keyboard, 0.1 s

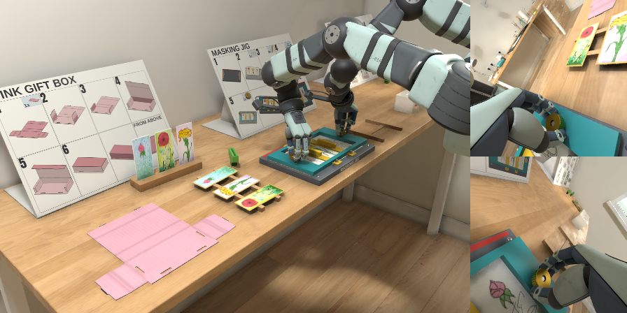R 322 485 1205, 0 100 1, 62 0 78, 22, tips 13 21 104, 21 56 106, 5 56 104, -8 36 47. L 158 486 1032, 1 100 0, -37 0 93, 22, tips 13 -21 104, 21 -55 105, 5 -56 105, -8 -36 47. Base. Camera 531, 0 43 90, 100 0 0

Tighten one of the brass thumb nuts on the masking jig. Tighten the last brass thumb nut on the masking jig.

R> q2 thumb -1 -3 1 index 1 3 1 middle 0 2 1 L> q2 thumb 0 4 1 index 1 -2 1 middle 0 -1 1
